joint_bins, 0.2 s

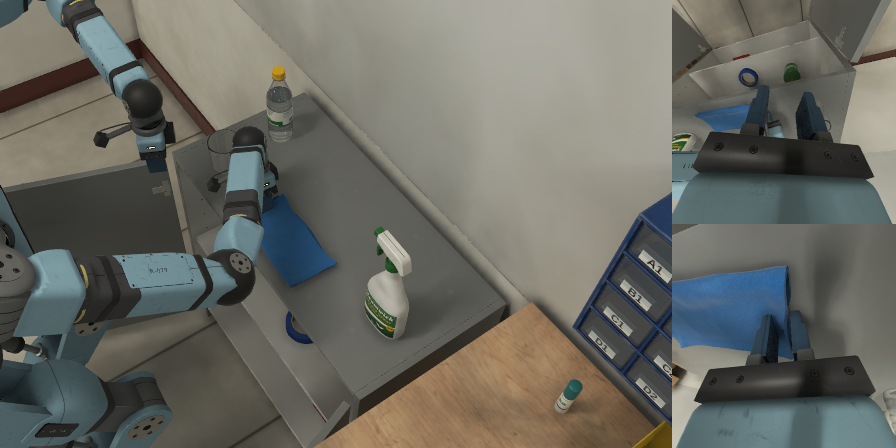R joints 56 5 -77 63 -131 94 -121, 631 -28 816, -1 -24 -97, 4 97 -24, 19. L joints 80 31 -99 117 75 -81 63, 445 88 977, 0 -1 -100, 42 91 -1, 36. Torso joints 368. Camera 109 -990 2178, 37 48 -80, 82 -57 4

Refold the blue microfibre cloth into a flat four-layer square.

128 131 128 132 128 127 128 27 128 128 128 128 128 128 128 97 128
